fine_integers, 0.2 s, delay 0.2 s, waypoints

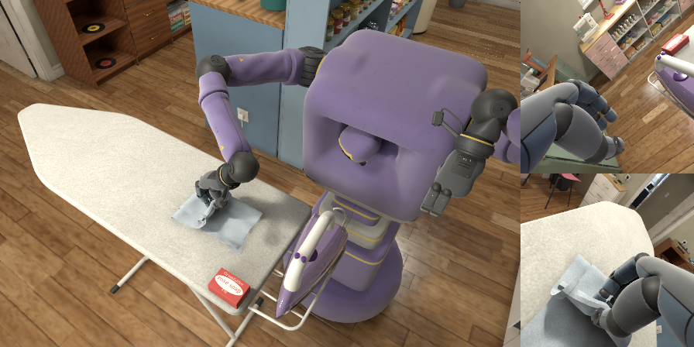R 549 -281 944, 0 -1 -100, 1 -100 1, 0, tips 17 24 106, 26 38 106, 7 38 106. L 412 202 1139, 0 0 -100, -100 0 0, 21, tips 17 -22 106, 26 -58 106, 7 -58 106. Camera 976 160 1713, -56 -37 -74, -55 83 0
54856,-28101,94357,31337,179,72,0,1693,2396,10553,2632,3846,10583,718,3846,10583,41165,20181,113895,-22238,22178,50,2082,1711,-2193,10607,2632,-5836,10624,718,-5836,10624

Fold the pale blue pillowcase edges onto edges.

54562,-24692,92000,31363,377,71,0,1759,2837,10447,2632,3626,10426,718,3826,10527,41174,20125,113875,-22237,22183,42,2030,1676,-2265,10517,2632,-5839,10620,718,-5840,10621
